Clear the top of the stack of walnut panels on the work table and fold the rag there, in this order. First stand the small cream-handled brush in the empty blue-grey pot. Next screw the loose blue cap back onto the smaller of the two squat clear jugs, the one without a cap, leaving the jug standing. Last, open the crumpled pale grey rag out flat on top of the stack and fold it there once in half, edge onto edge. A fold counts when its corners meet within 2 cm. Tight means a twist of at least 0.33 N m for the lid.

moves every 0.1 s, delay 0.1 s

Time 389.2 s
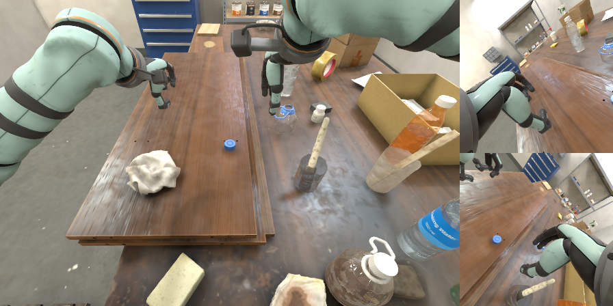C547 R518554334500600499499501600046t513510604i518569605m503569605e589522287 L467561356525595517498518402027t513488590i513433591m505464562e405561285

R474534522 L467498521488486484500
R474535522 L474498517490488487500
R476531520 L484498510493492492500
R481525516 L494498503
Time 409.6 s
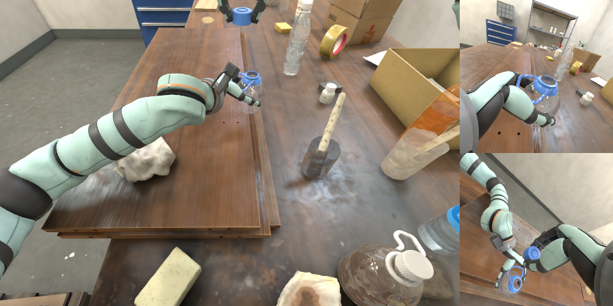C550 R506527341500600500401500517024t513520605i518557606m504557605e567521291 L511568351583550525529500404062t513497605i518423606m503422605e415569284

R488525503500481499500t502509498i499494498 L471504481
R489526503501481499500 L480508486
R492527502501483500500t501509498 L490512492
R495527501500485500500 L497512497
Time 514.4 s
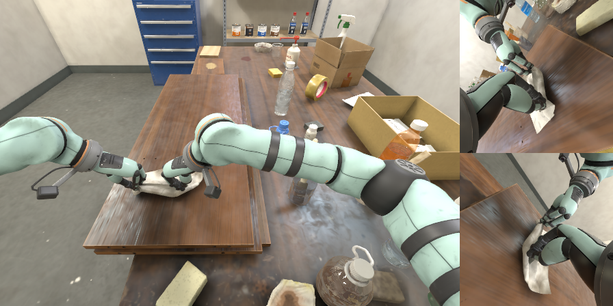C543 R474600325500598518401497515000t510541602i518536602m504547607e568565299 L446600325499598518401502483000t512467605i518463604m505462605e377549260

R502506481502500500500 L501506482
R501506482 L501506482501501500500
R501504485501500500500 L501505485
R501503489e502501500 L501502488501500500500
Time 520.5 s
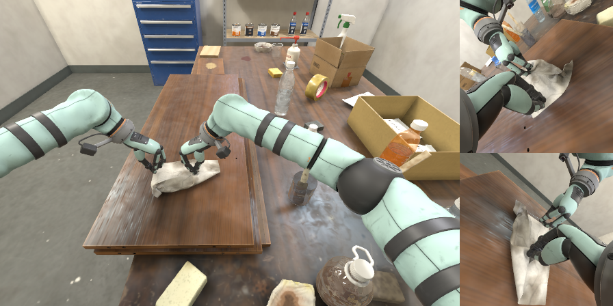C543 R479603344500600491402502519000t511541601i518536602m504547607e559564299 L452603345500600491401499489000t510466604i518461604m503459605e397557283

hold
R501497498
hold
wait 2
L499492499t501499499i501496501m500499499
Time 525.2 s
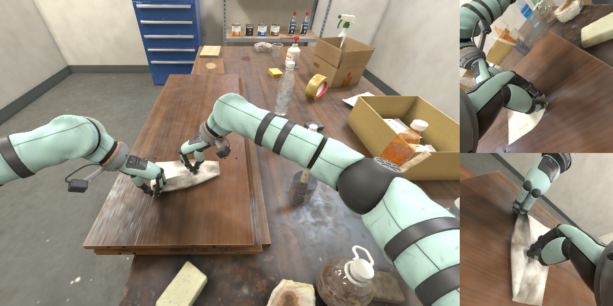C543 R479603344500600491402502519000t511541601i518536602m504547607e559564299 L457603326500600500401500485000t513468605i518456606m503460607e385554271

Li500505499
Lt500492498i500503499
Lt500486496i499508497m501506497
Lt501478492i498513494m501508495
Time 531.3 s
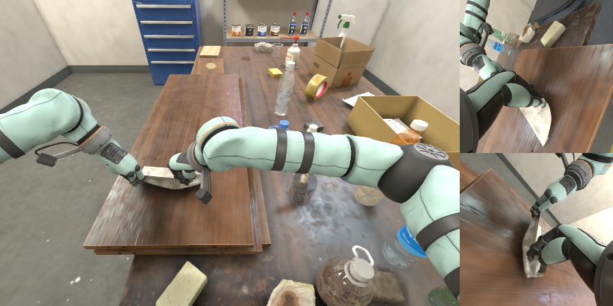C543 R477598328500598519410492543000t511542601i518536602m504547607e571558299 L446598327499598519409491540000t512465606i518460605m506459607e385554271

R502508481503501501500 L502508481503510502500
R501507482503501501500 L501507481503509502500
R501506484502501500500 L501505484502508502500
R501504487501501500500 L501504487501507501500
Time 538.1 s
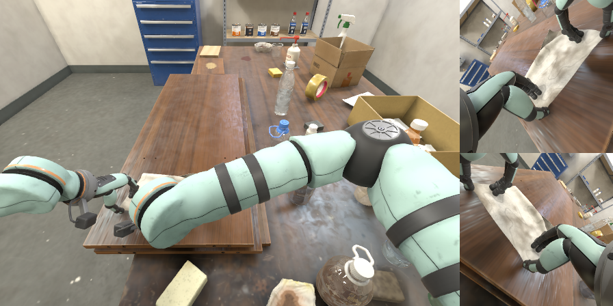C543 R478605312500600500500500600028t513519605i517559606m503560605e551547300 L441606320500600500460500408028t513481604i517440606m504441605e374545254

Ri501501499 Li500500499
R501500499
hold
hold
hold
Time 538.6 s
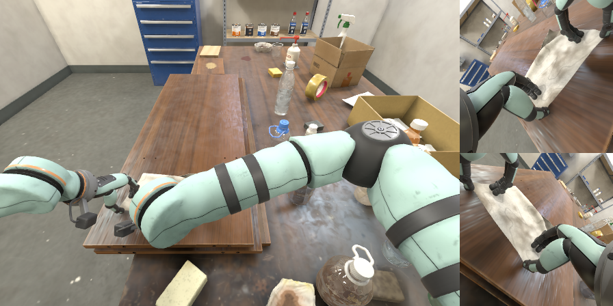C543 R478606312500600500500500600028t513519605i518560605m503560605e551547300 L441606320500600500460500408027t513481604i517440605m504441605e374545254

Rt500503500i500499501m500498501 Lt500498501i500501501m500502501
Rt500505500i499497501m500496501 Lt500496501i500503501m500504501
R501500499t500505500
R501501499t500505500i500495500m500495500 L500501499t500494500i500505500m500505500
Rt500504500i500494500m500495500 Lt500493500i500506500m500505500
Rt500505500i500494500m500495500 Lt500493499i500506500m500505500
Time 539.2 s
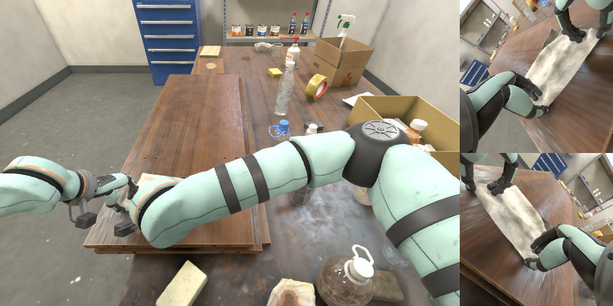C543 R478606313500600500500500600018t513525605i518555605m503554605e551547300 L441606320500600500460500408019t513478605i517444606m504446605e374545255

Rt500505500i500495500m500495500 Lt500492499i500506500m500505500
Rt500505500i500495500m500495500 Lt500493499i500506500m500505500
Rt500505500i500495500m500495500 Lt500495500i500506500m500505500
Rt500505500i500495500m500495500 Lt500496500i500505500m500505500
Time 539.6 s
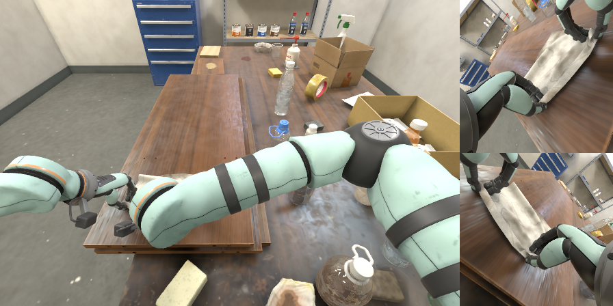C543 R478606312500600500500500600006t513529605i518549605m503548605e551547300 L441606320500600500460500408004t513470604i517452605m504453605e374545255

Rt500506500i500495500m500495500 Lt500496500i500505500m500505500
Rt500506500i500495500m500495500 Lt500495500i500505499m500505500
Rt500507499i500495499m500495500 Lt500494500i500506499m500505500
Rt500509499i500494498m500494500 Lm500505500
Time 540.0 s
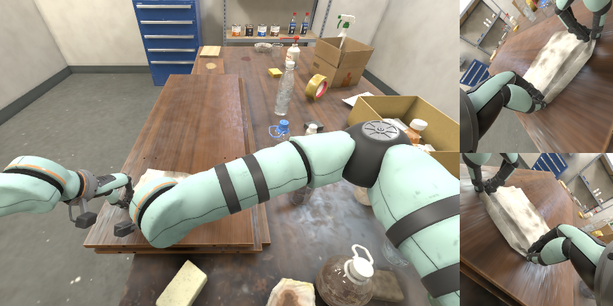C543 R478605312500600500500500600000t513532606i518544606m503543606e551547301 L441606320500600500460500408000t513467605i518456606m504458606e374545255

Rt500510497m500498499 Lt500490496i499508497m500503498
Rt501518494i499489496m501496497 Lt501481492i498513494m500506496
Rt502527490i498483493m501492496 Lt502474488i498517492m501508495
Rt502528489i497483492m501491496 Lt503474489
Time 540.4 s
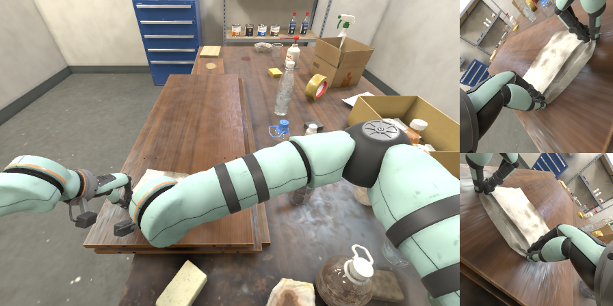C543 R478605312500600500500500600000t513533606i519543606m504542606e551547301 L441606320500600500460500408000t512467605i516458605m503460605e374545255

hold
Ri498483492
L501501499
Lt503475489
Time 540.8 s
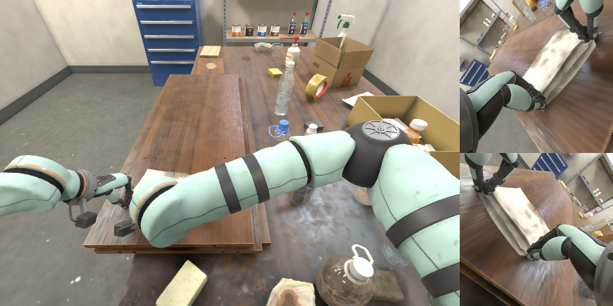C543 R478605312500600500500500600000t513535606i519544606m505541606e551547300 L441606320500600500460500408000t512467605i518459605m505460605e374545255

hold
hold
R501501499
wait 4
L500502499
hold
hold
hold
R501495500 L500495500
R501488500 L500488500
R501479500 L501480500
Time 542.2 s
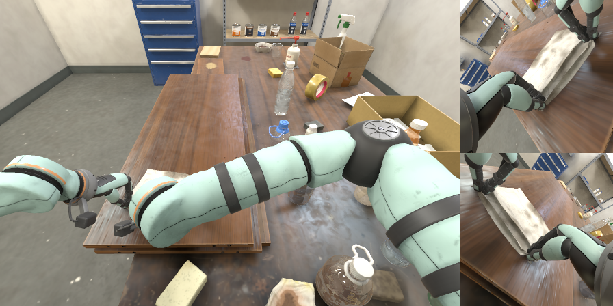C543 R478604312500600499500501600000t513535606i519544606m505541606e551545300 L441604320500600499460500408000t512467605i518459605m505460605e374544254

R501474500501499500500 L502474499
R502472500501498500500 L502471498501499501500
R502470501500497500500 L502469498501498501500
R503468502500495500500 L502468497500496500500
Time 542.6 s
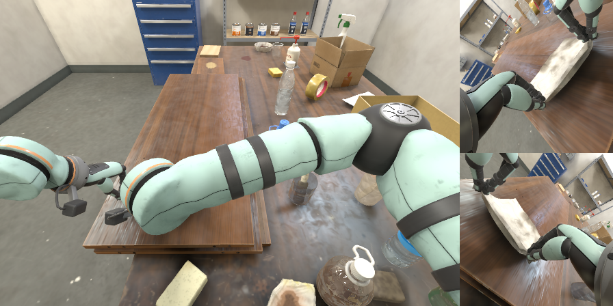C543 R478593313500600500498500600000t513535606i519544606m505541606e553538300 L441593320499600500461500408000t512467605i518459605m505460605e375539253

R503467503500494500500 L502467495500494500500
R503467503500494500500 L503466494500493500500
R504466502500494500500 L503465494500493500500
R504465502500493500500e510493499 L502466494499494500500
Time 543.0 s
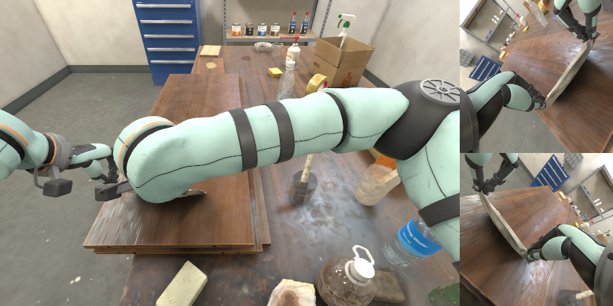C543 R479579314500600500489500599000t513534606i519544606m505541606e557530298 L442579318500600501470500405000t512467605i518459605m505460605e375533251

R503467502500493500500 L502467493499494500500
R503472502500494500500 L502471494500494500500
R503478501500496500500 L502478496500495500500
R502488500500498500500 L501488497
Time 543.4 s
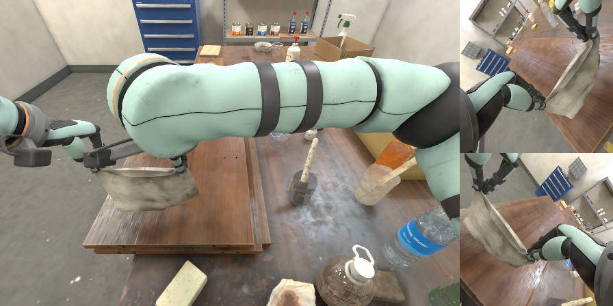C543 R480565316500600500480500598000t513534606i519544606m505541606e560526297 L442566316500600500479500402000t512467605i518459605m505460605e376529251

R501496499
hold
hold
hold
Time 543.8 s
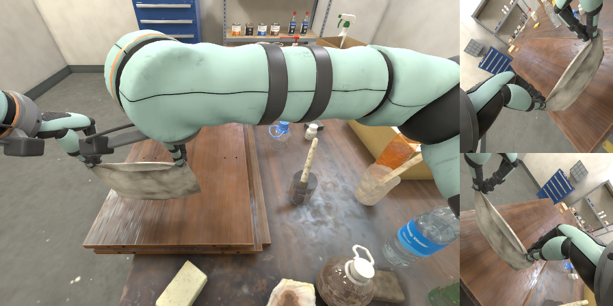C543 R480564316500600500479500598000t513534606i519544606m505541606e560526297 L442564315500600500480500402000t512467605i518459605m505460605e376529251

L502498499
hold
hold
hold
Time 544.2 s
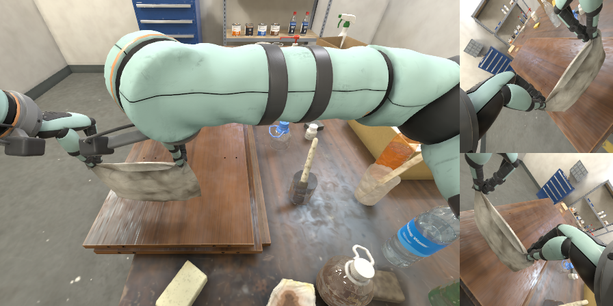C543 R480564316500600500479500598000t513534606i519544606m505541606e560526297 L443564315500600500480500402000t512467605i518459605m505460605e376529251

hold
hold
hold
hold
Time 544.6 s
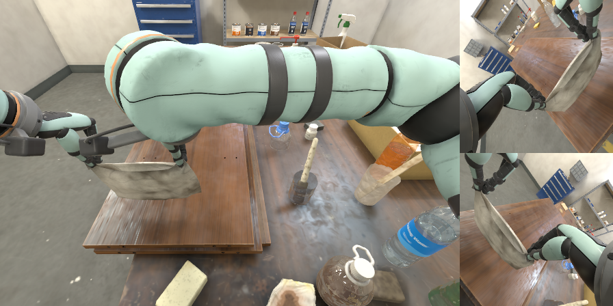C543 R480564316500600500479500598000t513534606i519544606m505541606e560526297 L443564315500600500480500402000t512467605i518459605m505460605e376529251

hold
hold
hold
R501505500 L501505500
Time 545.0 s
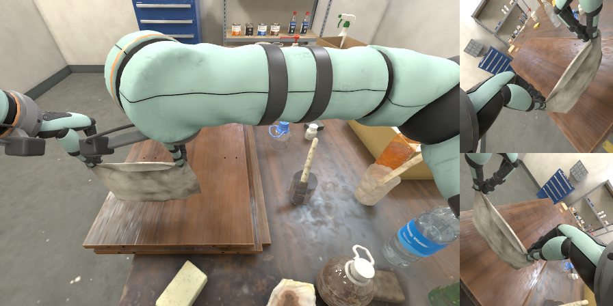C543 R480564316500600500479500598000t513534606i519544606m505541606e560526297 L443564315500600500480500402000t512467605i518459605m505460605e376529251

R501512502 L501512502
R501517508 L501516508
R501519514 L501518515
R501517520 L501516521501500500500
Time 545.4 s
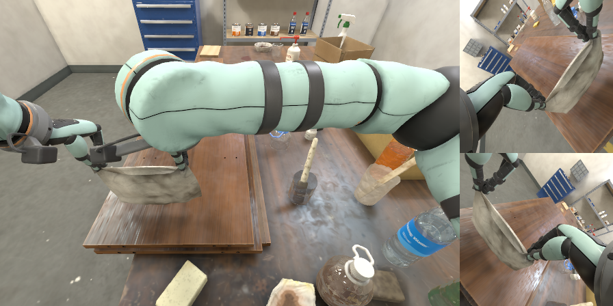C543 R480570319500600500479500598000t513534606i519544606m505541606e560532299 L443570318500600500480500402000t512467605i518459605m505460605e377532254

R501514524 L501514524
R501513524 L501513524500500500500
R501513524500500501500 L501513524
R501514523499500501500 L500513524499500500500e509509518
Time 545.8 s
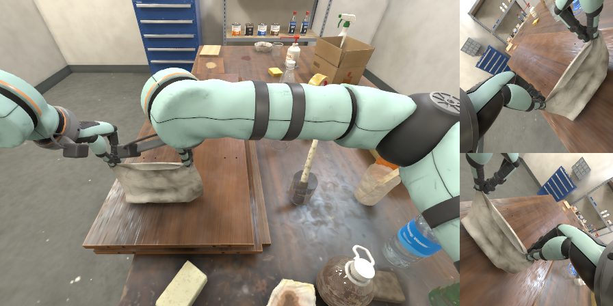C543 R480577329500600499479501598000t513534606i519544606m505541606e560540300 L443577329500600499480499402000t512467605i518459605m505460605e379538262

R501514523498500500500 L500514523
R501514523498500500500 L500514522499500501500
R501515521 L501514521498500500500
R501514520499500500500 L501513521498499500500
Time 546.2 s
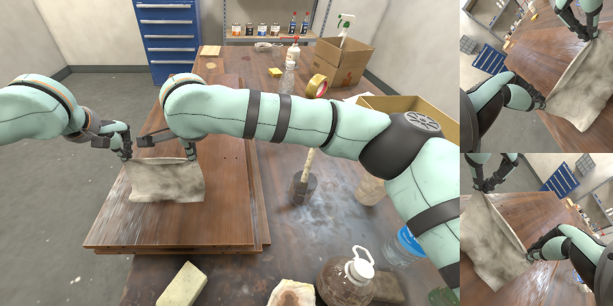C543 R480585340500600496479504598000t513534606i519544606m505541606e558547300 L442585340500600496480496402000t512467605i518459605m505460605e383542269

R500513519498499500500 L500513519
R500512518498500501500 L500512518499500500500
R501512517499500501500 L501512517499500500500
R501512516 L501512516499500500500
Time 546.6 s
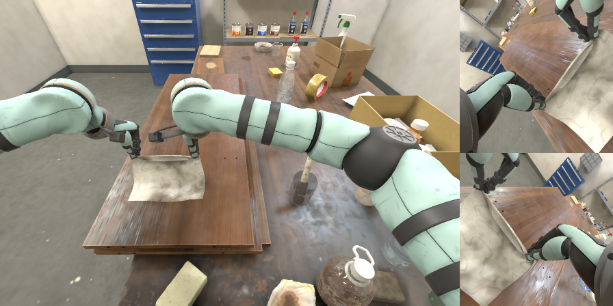C543 R480591349500600492479508597000t513534606i519544606m505541606e554551300 L442591349500600493480493402000t512467605i518459605m505460605e388547275

R501511515499500500500 L501511515499500500500
R501511514 L501511514
R500511514499500501500 L500511514500500500500
R501509512 L500509511499500500500
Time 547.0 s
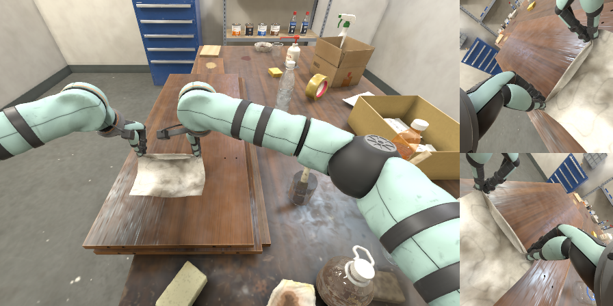C543 R480597356500600490478510597000t513534606i519544606m505541606e549555299 L442597356500600491480491402000t512467605i518459605m505460605e392551279

R501506508500500500500 L501506508
R501502503 L501502504
hold
R501498498
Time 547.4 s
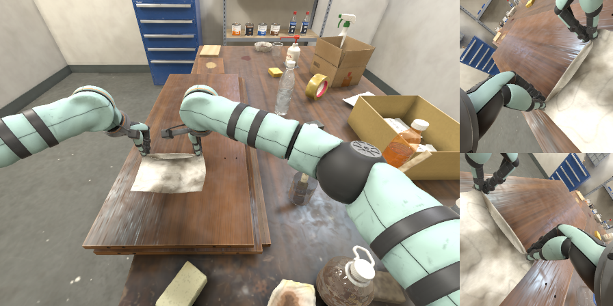C543 R480600360500599489478511597000t513534606i519544606m505541606e547555299 L442600359500599490480490403000t512467605i518459605m505460605e394552280

hold
hold
hold
L501497499
hold
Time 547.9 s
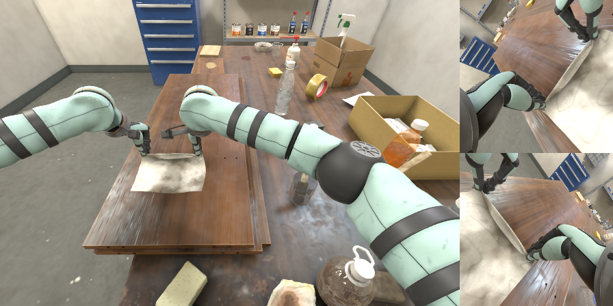C543 R480600360500599489478510597000t513534606i519544606m505541606e547556299 L442600360500599490480490403000t512467605i518459605m505460605e394552280

L501497499
hold
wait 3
R501494497501500500500 L501494497501500501500
R502490495503500500500 L501490495502500501500
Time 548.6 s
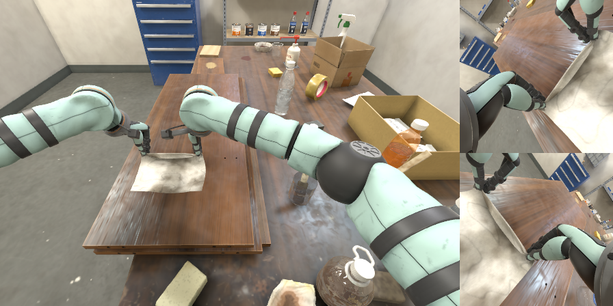C543 R480600360500599490478510597000t513534606i519544606m505541606e548555299 L442600360500600490480490403000t512467605i518459605m505460605e394552280

R502487492504500500500 L501487492504500500500
R502486489505500500500 L502486489506500500500
R501488485507500500500 L501488486507500500500
R502491482509500501500 L501491483508500500500
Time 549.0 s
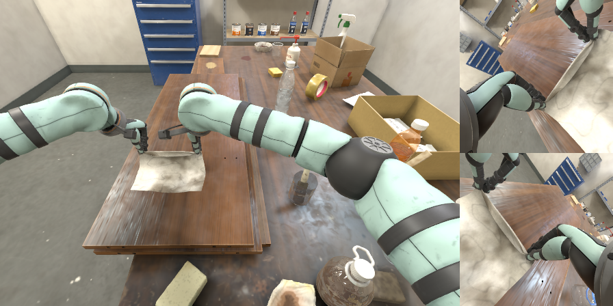C543 R480595356500600497478503598000t513534606i519544606m505541606e553553300 L442595356500600498480498402000t512467605i518459605m505460605e389550276

R502494480509500501500 L502495480510500500500
R502498479510500500500 L502498479510500500500
R502502480510500500500 L501502480510500500500
R502505482510500500500 L502505482510500500500
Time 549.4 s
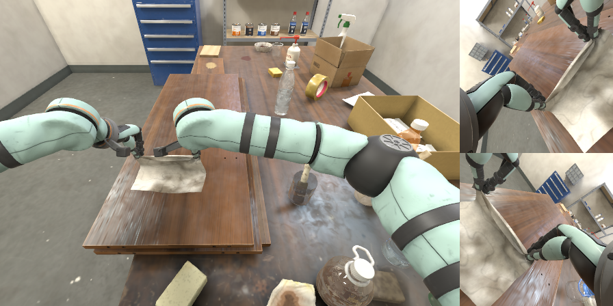C543 R480594349500599513478487597000t513534606i518543606m505541606e559554300 L442594349499599513480513403000t512467605i518459605m505460605e382550268

R502507484509500500500 L502507485509500500500
R501507486508500500500 L501507487509500500500
R501508489508500500500 L501508488508500500500
R501508490507500500500 L501508490506500500500
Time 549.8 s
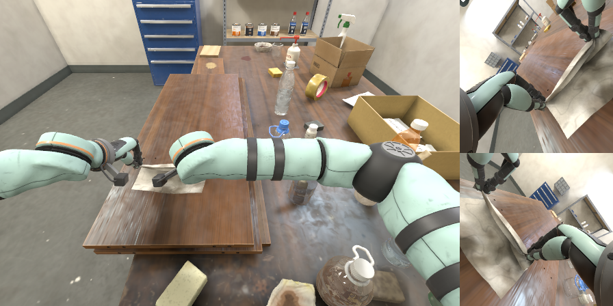C543 R481597343499596527478474594000t513534606i518543606m505541606e561558300 L443597343500596527480527406000t512467605i518459605m505460605e379553263

R501507492505500500500 L502506492505500501500
R501504494504500500500 L502504494504500501500
R501501496 L501502496502500500500
hold
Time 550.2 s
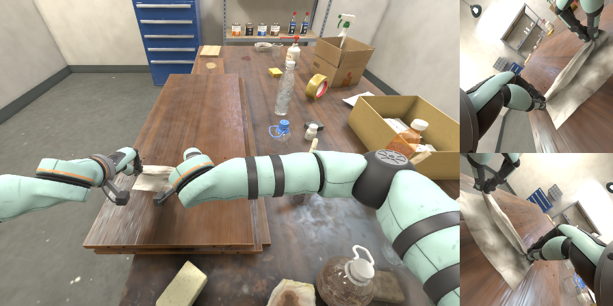C543 R481600340499594534478467592000t513534606i518543606m505541606e561561300 L443600340499594534480533408000t512467605i518459605m505460605e378555261

hold
hold
R501498496 L501498498
R501497493 L501497497
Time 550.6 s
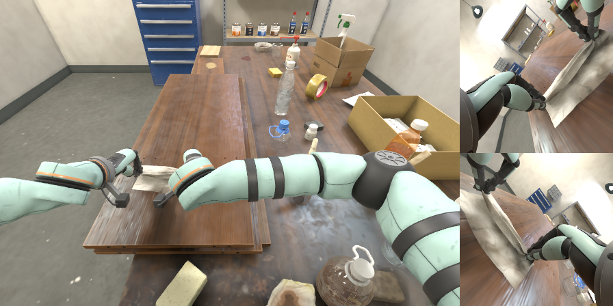C543 R481600340499594534478467592000t513534606i518543606m505541606e561561300 L443600340500594534480533408000t512467605i518459605m505460605e378555261

R501496491 L501496496
R501496489 L501496496
R502496490 L501497496
R501496492 L501497497
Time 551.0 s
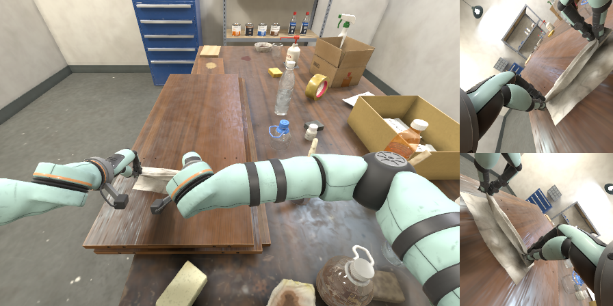C543 R481599336499594534478467592000t513534606i518543606m505541606e562561300 L443599339500594534480533408000t512467605i518459605m505460605e377555260

hold
hold
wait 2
R501499499496500500500 L501498499497500500500
R501499500492500500500e500494501 L501499500492500500500
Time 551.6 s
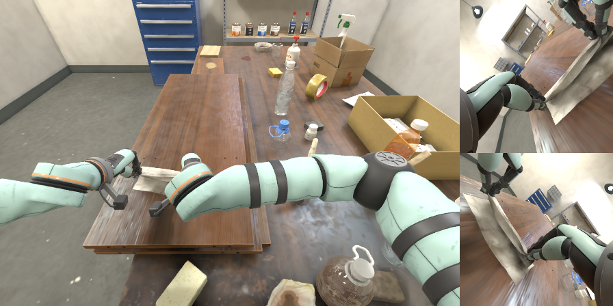C543 R481599335500594533478468592000t513534606i518543606m505541606e561561300 L443599338500594533480532408000t512467605i518459605m505460605e377554260

R502498501489500500500 L501499501488500500500
R502498501486500499500 L501498501486500500500
R501499501485500500500 L501498501485500500500
R500499501485500500500 L501499501485500500500
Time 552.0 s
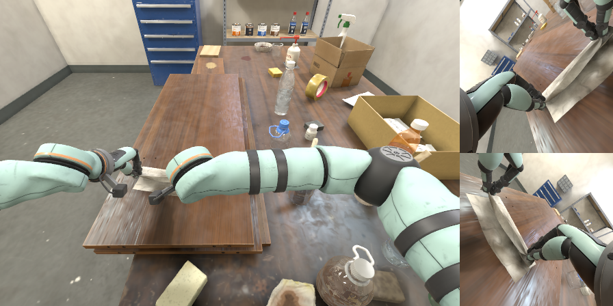C543 R481600335500599515478486597000t513534606i518543606m505541606e561558300 L443600339499599515480514403000t512467605i518459605m505460605e380551265

R501499501485500500500 L501499501485500500500e510492514
R501499501485500500500 L500499501485500500500
R501500500485500500500 L501498502485500500500
R501500501485500500500 L501499502485500500500
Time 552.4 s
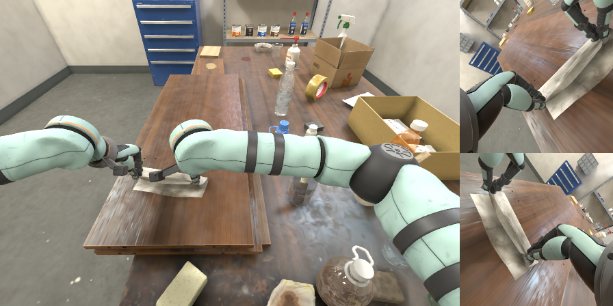C543 R481601335500600491478509597000t513535606i518543606m505541606e559557300 L443601339500600491480491402000t512466605i518459605m505460605e384548270

R501499501485500500500 L501499501485500500500
R501499500486500500500 L501499501486500500500
R501500500488500500500 L501499500488500500500
R501499500491500500500 L501499500491500500500
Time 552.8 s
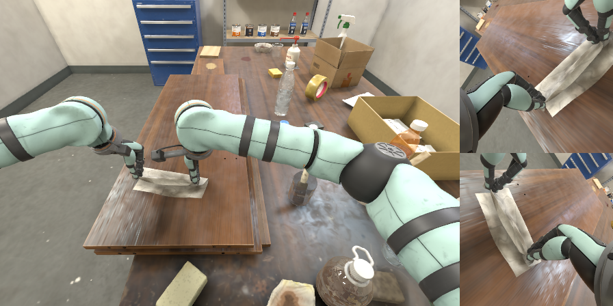C543 R481601335500595469478530593000t513535606i518543606m505541606e556557300 L443601339500595469480470407000t512466605i518459605m505460606e389548276

R501499500495500500500 L501499500495500500500
L501498499
hold
hold
